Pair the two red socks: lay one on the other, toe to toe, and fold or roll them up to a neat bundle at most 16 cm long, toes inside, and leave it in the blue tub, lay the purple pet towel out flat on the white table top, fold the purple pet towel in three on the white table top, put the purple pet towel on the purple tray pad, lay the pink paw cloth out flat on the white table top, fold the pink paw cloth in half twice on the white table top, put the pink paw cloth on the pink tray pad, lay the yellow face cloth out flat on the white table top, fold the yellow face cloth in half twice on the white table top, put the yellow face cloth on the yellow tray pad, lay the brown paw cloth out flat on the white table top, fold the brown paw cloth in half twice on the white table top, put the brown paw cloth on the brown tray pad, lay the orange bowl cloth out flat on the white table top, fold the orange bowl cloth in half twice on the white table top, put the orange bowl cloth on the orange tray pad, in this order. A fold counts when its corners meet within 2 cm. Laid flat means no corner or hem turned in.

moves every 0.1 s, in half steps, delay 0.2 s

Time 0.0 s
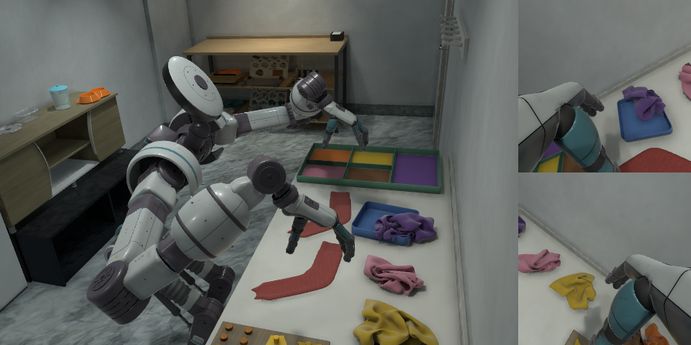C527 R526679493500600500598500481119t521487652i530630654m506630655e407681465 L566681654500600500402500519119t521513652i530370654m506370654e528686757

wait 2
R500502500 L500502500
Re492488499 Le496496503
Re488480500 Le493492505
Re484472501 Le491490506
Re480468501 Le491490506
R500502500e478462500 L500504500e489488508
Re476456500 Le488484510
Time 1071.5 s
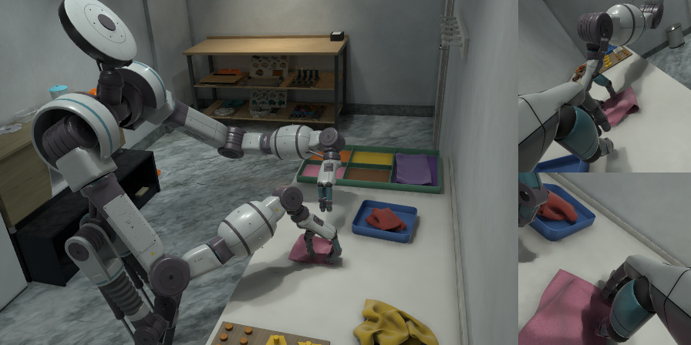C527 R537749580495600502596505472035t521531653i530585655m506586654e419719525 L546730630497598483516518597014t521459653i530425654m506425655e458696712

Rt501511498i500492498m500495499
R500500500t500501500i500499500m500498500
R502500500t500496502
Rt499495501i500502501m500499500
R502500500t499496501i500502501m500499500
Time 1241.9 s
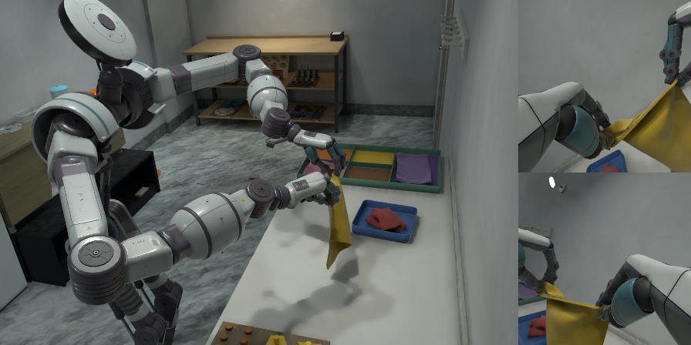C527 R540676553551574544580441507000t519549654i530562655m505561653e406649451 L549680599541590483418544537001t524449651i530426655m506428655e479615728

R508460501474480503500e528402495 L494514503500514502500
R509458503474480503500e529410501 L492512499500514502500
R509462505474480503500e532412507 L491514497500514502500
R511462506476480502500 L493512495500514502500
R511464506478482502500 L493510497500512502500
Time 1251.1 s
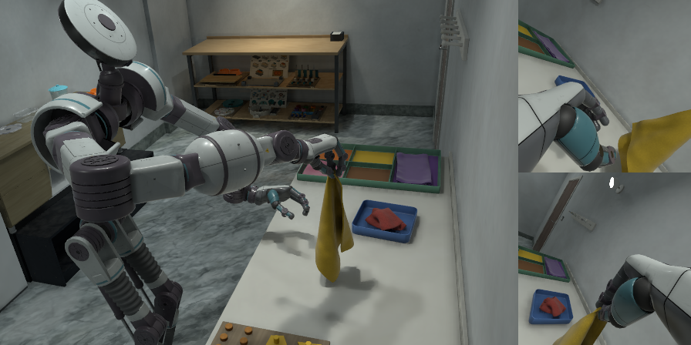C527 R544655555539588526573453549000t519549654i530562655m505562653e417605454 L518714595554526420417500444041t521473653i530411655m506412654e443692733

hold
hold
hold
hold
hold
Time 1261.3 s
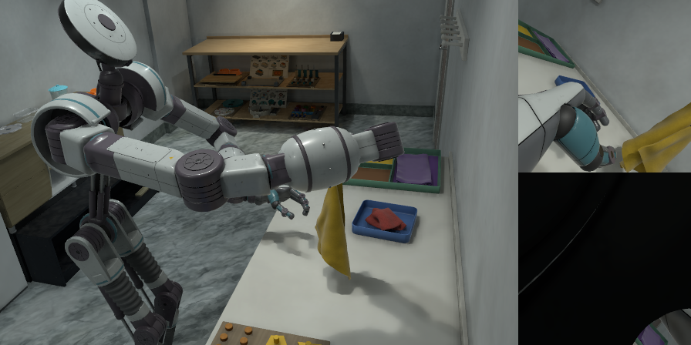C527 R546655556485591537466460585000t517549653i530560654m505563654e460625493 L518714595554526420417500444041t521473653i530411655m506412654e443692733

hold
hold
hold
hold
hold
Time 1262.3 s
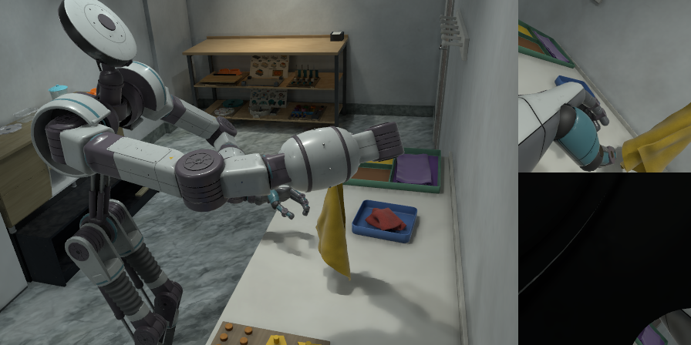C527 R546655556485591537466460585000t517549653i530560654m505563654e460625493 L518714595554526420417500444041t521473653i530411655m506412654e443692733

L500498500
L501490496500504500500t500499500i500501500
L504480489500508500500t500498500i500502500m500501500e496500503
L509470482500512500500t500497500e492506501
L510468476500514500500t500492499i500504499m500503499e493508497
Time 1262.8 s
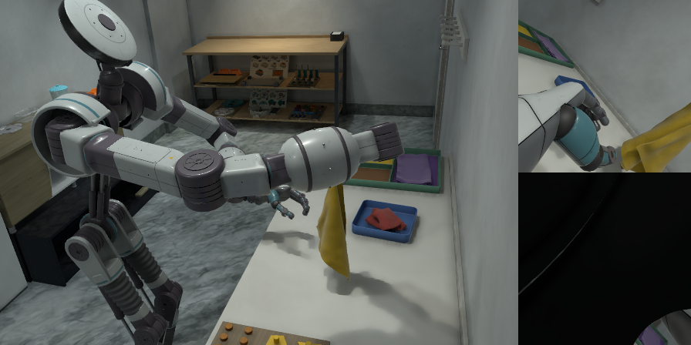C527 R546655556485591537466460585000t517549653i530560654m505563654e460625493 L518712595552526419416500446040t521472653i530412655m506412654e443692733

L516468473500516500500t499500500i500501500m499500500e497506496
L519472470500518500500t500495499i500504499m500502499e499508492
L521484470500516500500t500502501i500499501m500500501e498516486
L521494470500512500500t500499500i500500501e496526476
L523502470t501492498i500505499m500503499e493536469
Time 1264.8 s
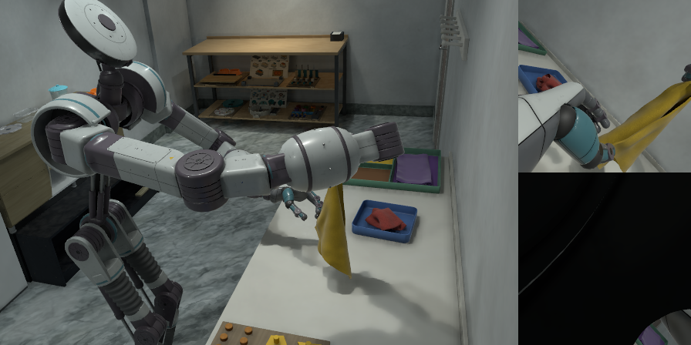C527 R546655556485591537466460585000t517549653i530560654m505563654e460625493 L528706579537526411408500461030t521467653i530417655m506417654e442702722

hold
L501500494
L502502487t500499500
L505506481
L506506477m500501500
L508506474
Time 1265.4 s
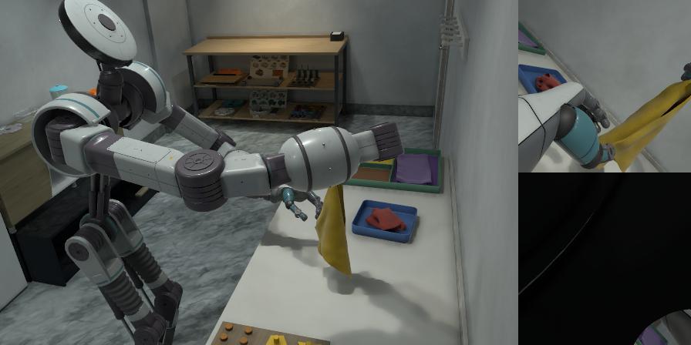C527 R546655556485591537466460585000t517549653i530560654m505563654e460625493 L528707578537526411408500461030t521467653i530417655m506417654e442703720

L510508474e510508474
L509510472
L510508474
L510508476
L510506478e510506478
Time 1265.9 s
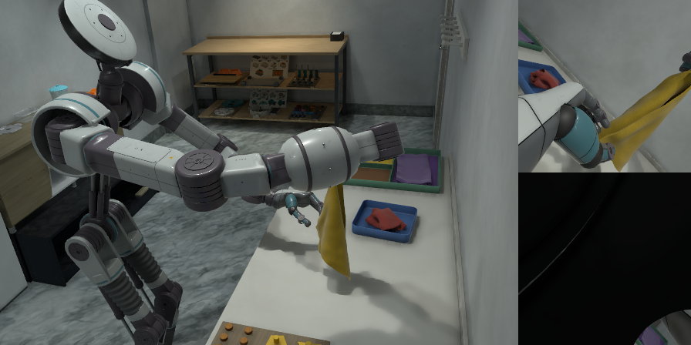C527 R546655556485591537466460585000t517549653i530560654m505563654e460625493 L531709571537526411408500461029t521467653i530417655m506418654e444706713

L509506482
L505504485
L503502491
hold
hold
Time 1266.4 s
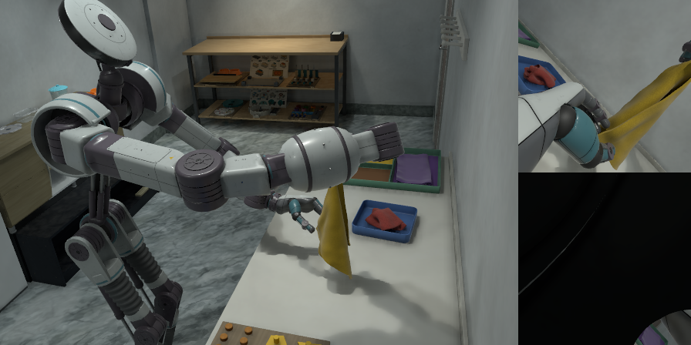C527 R546656556485591537466460585000t517549653i530560654m505563654e460625493 L533710566537526411408500461029t521467653i530417655m506418654e446708708

Lt500497500i500505500m500503500
Lt500496500i500506500m500505500
hold
Lt500501500m501500500
Lt500494499i500505499m500501500
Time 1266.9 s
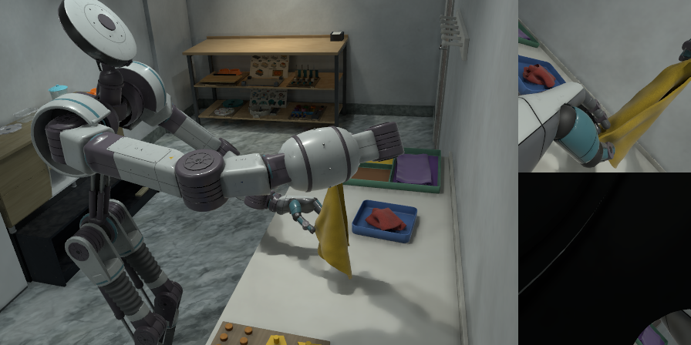C527 R546655556485591537466460585000t517549653i530560654m505563654e460625493 L533710566537526411408500461022t522464653i530422655m506421654e446708708

Lt499500500i500500499
Lt500497500i500502500m500505500
Lt500498500i500502500m500505500
Lt500497500m500505500
Lt500497500i500505500m500505500
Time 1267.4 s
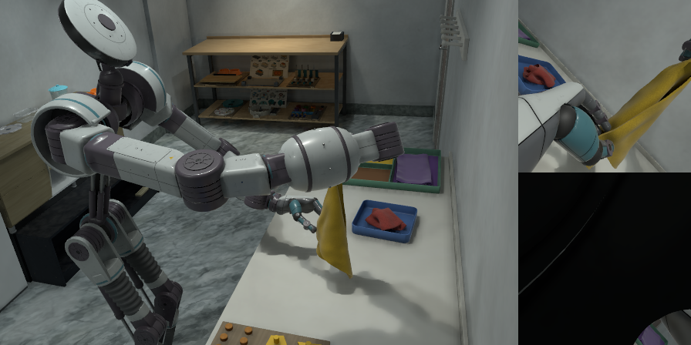C527 R546655556485591537466460585000t517549653i530560654m505563654e460625493 L533710566537526411408500461016t521461653i530425654m506424654e446708708

Lt500497500i500504500m500505500
Lt500497500i500504500m500505500
Lt500497501i500505500m500505500
Lt500497500m500505500
Lt500496500i500505500m500505500
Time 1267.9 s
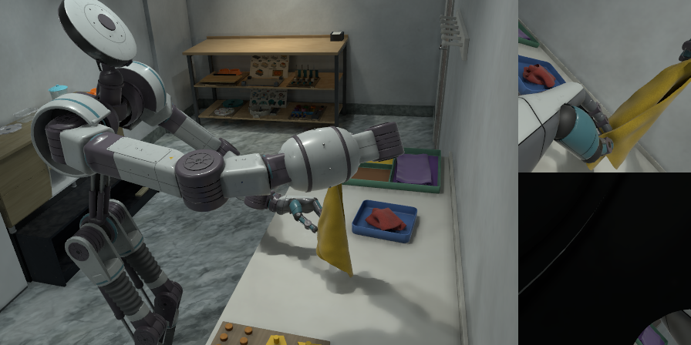C527 R546655556485591537466460585000t517549653i530560654m505563654e460625493 L533710566537526411408500461006t522457653i530431654m506431655e446708708

Lt500495500i500505500m500505500
Lt500495500i500506499
Lt500493500
Lt500490497i500508497m500504498
Lt502478492i499516494m501508496
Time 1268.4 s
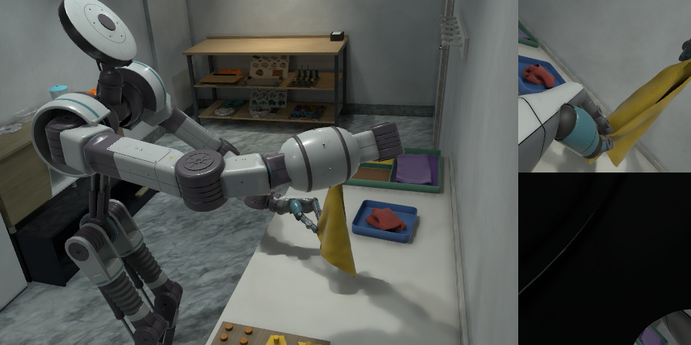C527 R546655556485591537466460585000t517549653i530560654m505563654e460625493 L533710566537526411408500461000t522455654i530435656m506438655e446708708

Lt503467486i498524490m501512494
Lt504465485i498525489m501511494
hold
hold
hold
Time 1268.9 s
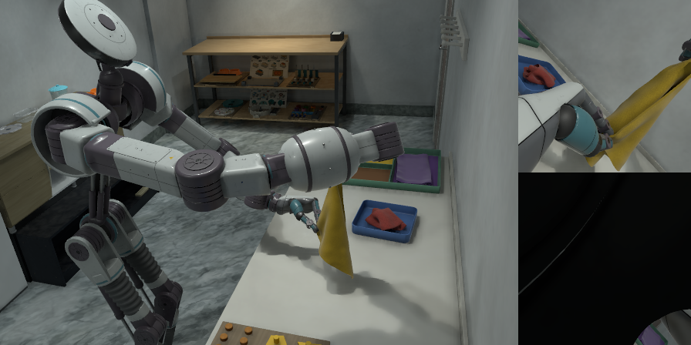C527 R546655556485591537466460585000t517549653i530560654m505563654e460625493 L533710566537526411408500461000t521453654i530438655m506441654e446708708

hold
hold
hold
hold
hold
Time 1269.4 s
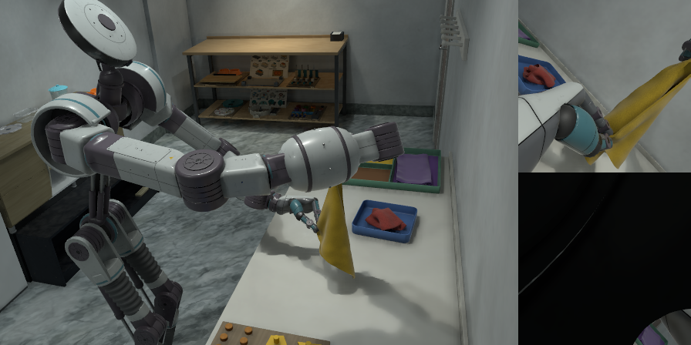C527 R546656556485591537466460585000t517549653i530560654m505563654e460625493 L533710566537526411408500461000t521453654i529438655m506441654e446708708

hold
hold
hold
hold
hold
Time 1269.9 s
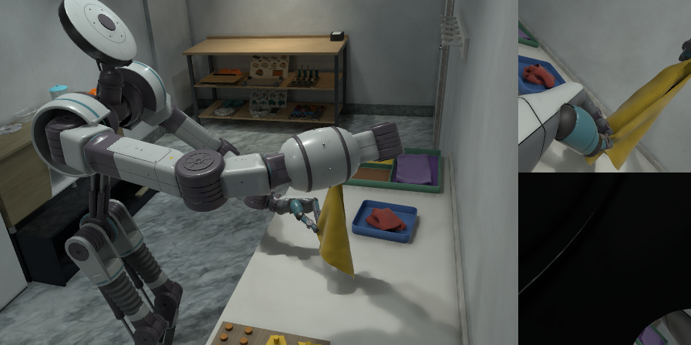C527 R546656556485591537466460585000t517549653i530560654m505563654e460625493 L533710566537526411408500461000t521453654i529438655m506441654e446708708

hold
hold
hold
hold
hold
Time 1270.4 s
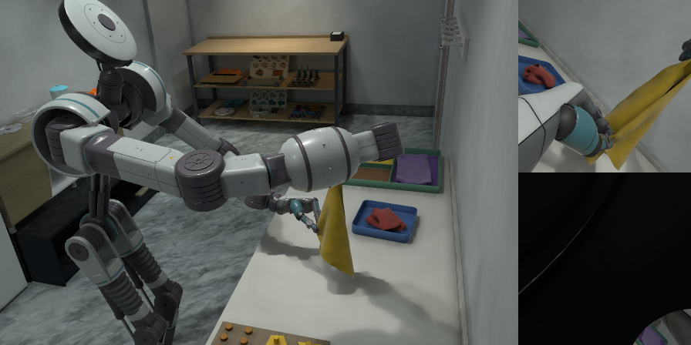C527 R546656556485591537466460585000t517549653i530560654m505563654e460625493 L533710566537526411408500461000t521453654i529438655m506441654e446708708

hold
hold
R499500496500506500500 L503498506502502500500
R499500492500514500500 L506494513506504497500
R500500486500520500500 L509490519511504496500
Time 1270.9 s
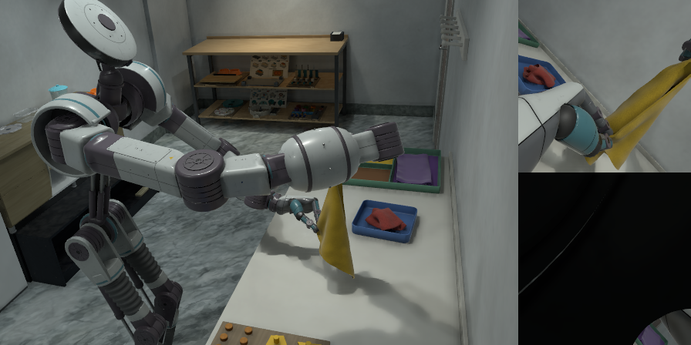C527 R546656556485591537466460585000t517549653i530560654m505563654e459625493 L533710566537526411408500461000t521453654i529438655m506441654e446707709

R499502484500526500500 L510488521515506495500e526460530
R501502482502532500500 L514484524517508495500
R500502480502534498500e449504438 L517484527517508495500
R500504480500536498500 L517486526519508495500
R501504482500536498500 L518482523519508493500
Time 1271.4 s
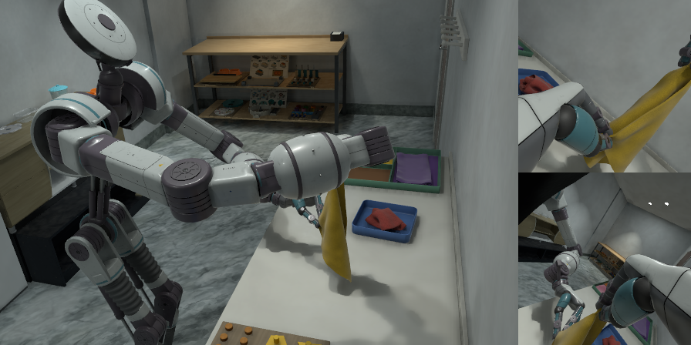C527 R546656552493592540486460591000t517549653i530561654m505563654e450627480 L536708571534535413406508467000t521453654i529438655m506441654e452698717

R501504482502536500500 L518482523519508495500
R500506480502536500500e449500450 L518482521519508495500e531446525
R502506479500536498500 L519480517519508495500
R502506479500536498500 L521480515521510494500
R500508480502534498500 L523480514523510494500
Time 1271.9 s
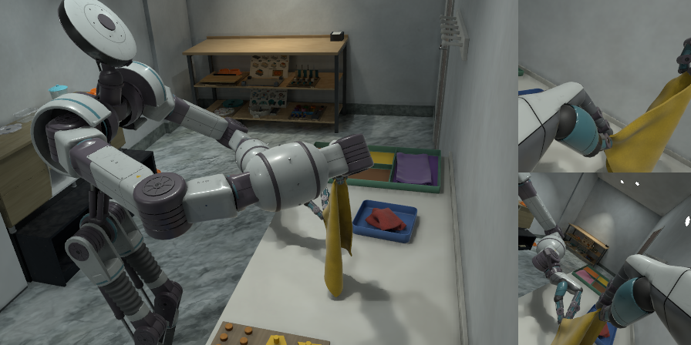C527 R547658547506592539516461591000t518549654i530561654m505562654e437627467 L540704577531548418405519475000t521453654i529438655m506441654e459685723

R502508477502534500500 L525476514525510492500
R504510477500536500500e455486465 L525476514525510492500
R504512479500536498500t507535485 L527474514523510492500e532434511
R505512481500536498500 L528474511523510494500
R505512481498536500500 L528470511525510494500
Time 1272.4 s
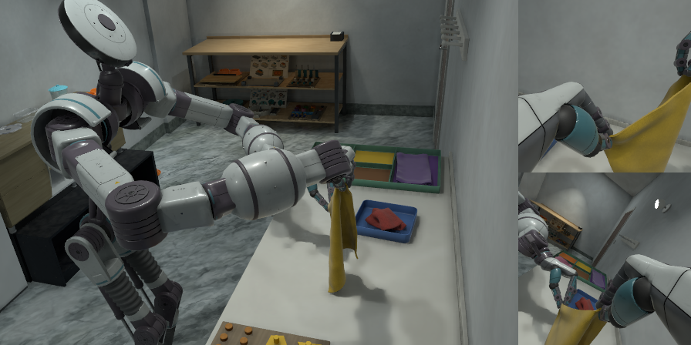C527 R549660541517592535543461581000t518549654i530561655m505563654e426625458 L546699581528563427405529489000t521453654i529438655m506441654e467671726

R504516479498536500500 L525474506525510494500
R504516479500536498500 L527474503525510492500
R505514481500536498500e475454486 L528474499525512494500
R505516483498534500500 L528472495523510494500
R505514485498534500500 L525472494523510492500
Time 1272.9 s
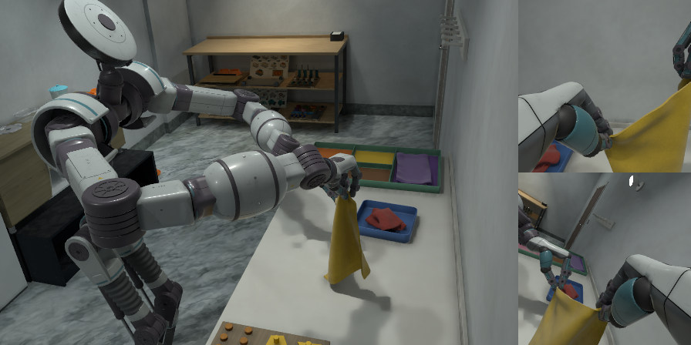C527 R550664536527592527567461564000t519549654i530561655m505563654e418617453 L554693584527575440407537504000t521453654i529438655m506441654e474656725

R505516485498532500500 L523480494523510494500
R506512487500530498500 L523476494521508494500
R506514489500528500500e498486500 L521476494519508495500e523450482
R506516489498528500500 L521478492521508494500
R508516486498532500500 L525474492523510492500
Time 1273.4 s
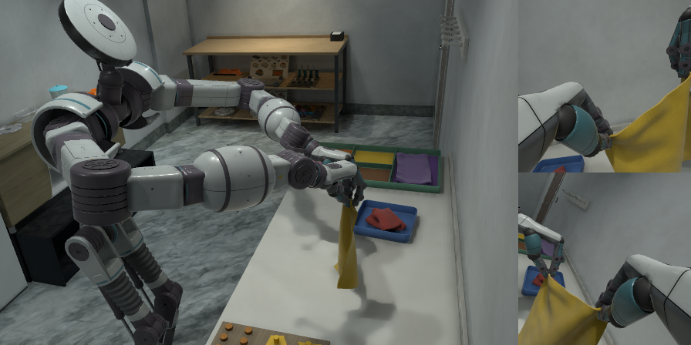C527 R552668532534592518582462542000t519549654i530562655m505563654e416606453 L560687583527584454410540520000t521453654i529438655m506441654e481643721

R509516484498536500500 L529474491523510492500
R512520486498536500500 L529474491523510492500
R512518488498536498500 L529472491525510494500
R512518490498534498500 L527474491523508494500e521446470
R510518490500530498500 L525476492521508494500
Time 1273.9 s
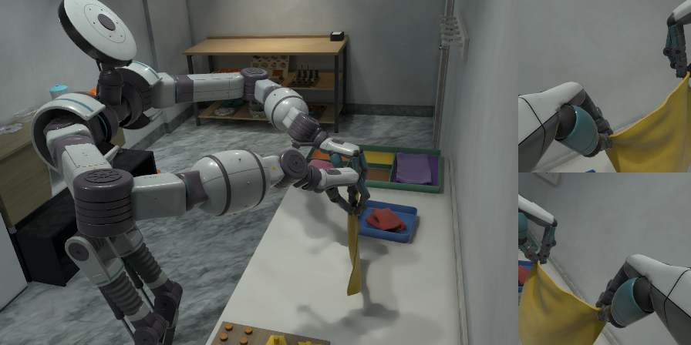C527 R555672527536593507591463517000t519549654i530562655m505562654e418616453 L567681581530590469416540536000t521453654i529438655m506441654e486631714

R506516491500524500500 L521482492517506495500
R505510493498516500500 L515486495511506496500
R502504500498508500500 L506494497
hold
hold
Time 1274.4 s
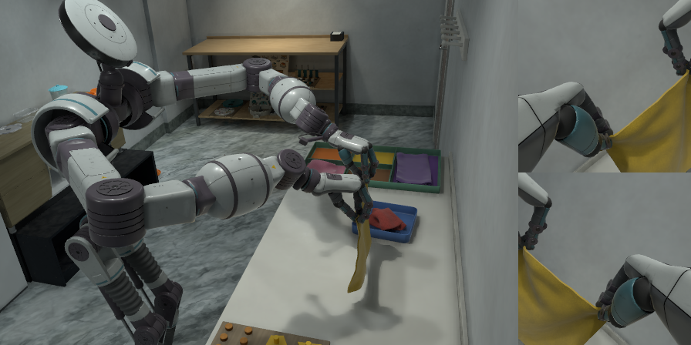C527 R557676525537593499593463498000t519549654i530562655m505562654e421621455 L573676580532593481420537547000t521453654i529438655m506441654e490623709

hold
L500500500
hold
hold
hold
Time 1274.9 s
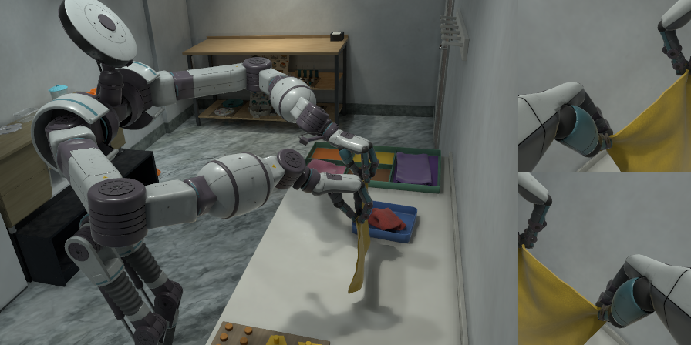C527 R557676525537593499593463497000t519549654i530562655m505562654e421621455 L573676580532593481420537547000t521453654i529438655m506441654e490623709

hold
hold
hold
hold
hold
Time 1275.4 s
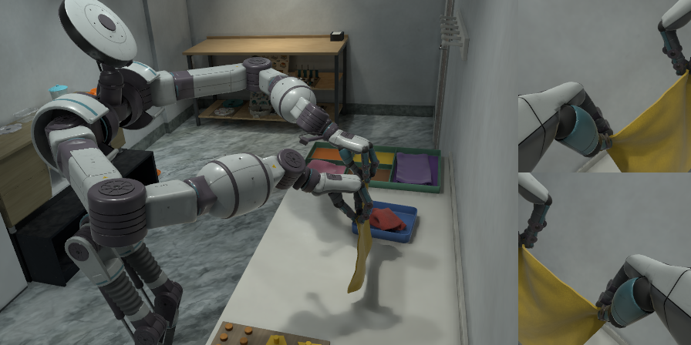C527 R557676525537593499593463497000t519549654i530562655m505562654e421621455 L573676580532593481420537547000t521453654i529438655m506441654e490623709

hold
hold
hold
hold
hold
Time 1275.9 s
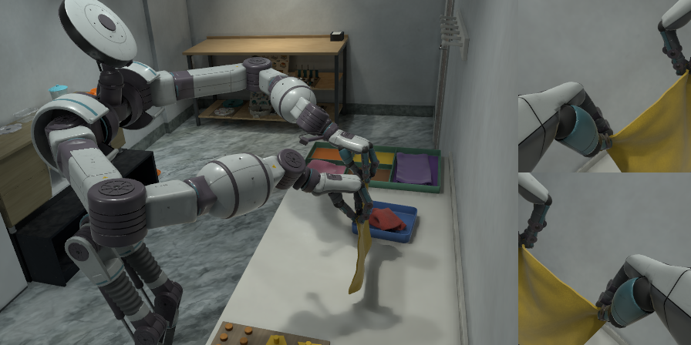C527 R557676525537593499593463497000t519549654i530562655m505562654e421621455 L573676580532593481420537547000t521453654i529438655m506441654e490623709

hold
hold
hold
hold
hold
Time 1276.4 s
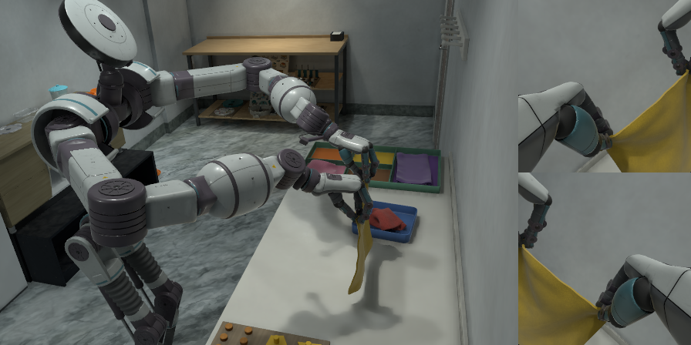C527 R557676525537593499593463497000t519549654i530562655m505562654e421621455 L573676580532593481420537547000t521453654i529438655m506441654e490623709

hold
hold
R498510500 L498510502500500498500
R494522501500502498500 L494522503
R488538502499502496500e493520497 L489538506499500496500
R484544503499500494500 L485542507497500496500
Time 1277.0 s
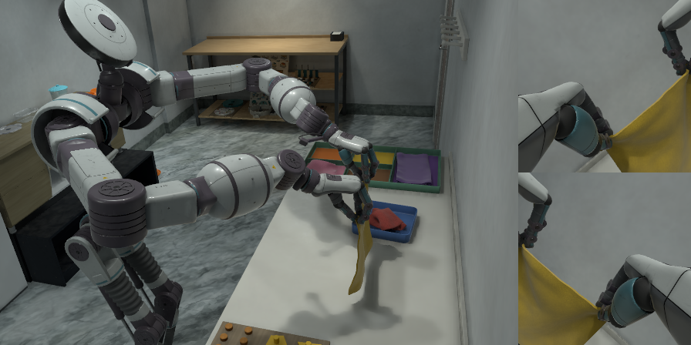C527 R556678525538593499593462497000t519549654i530562655m505562654e421622455 L572678580533592481420538547000t521453654i529438655m506441654e489625709

R478548504501500494500 L477546508497500494500
R470548505501500492500 L471548509495500493500e487542520
R465546508499500492500 L465548510495500493500
R459544509499500492500e474532490 L462544513497500492500
R458540514501500492500 L458540514497500492500
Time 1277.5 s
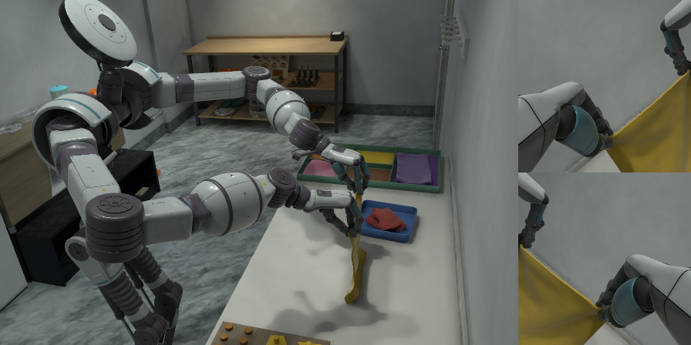C527 R550690526543590498590457497000t519549654i530562655m505562654e417631453 L566690582538590478422544545000t521453654i529438655m506441654e486635714

R455538512501500492500 L458538513495500493500
R455542512501500492500 L456544514497500494500
R455538512501500492500e476530492 L455538512497500494500
R455536512499500494500 L455536512497500492500
R453538512499500494500 L454538514497500494500e476534525
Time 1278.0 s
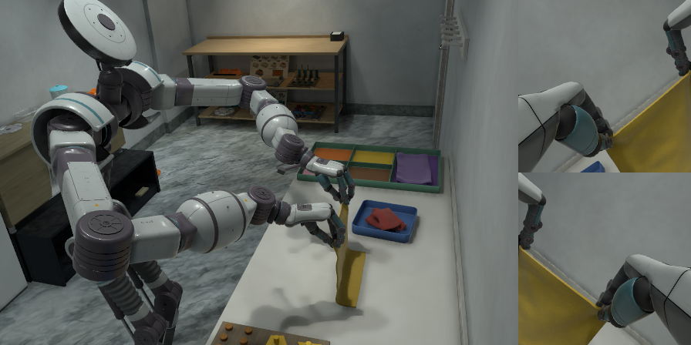C527 R539700530550587498587450497000t519549654i530562655m505562654e410639451 L555700585543587475425550544000t521453654i529438655m506441654e480646721

R454536514501500492500 L454536514497500494500
R453536512501500492500 L456536514497500494500
R453540512499500494500 L454544514497500494500
R455536512499500494500 L455536512497500494500e475532519
R455536512499500494500 L456536514497500494500
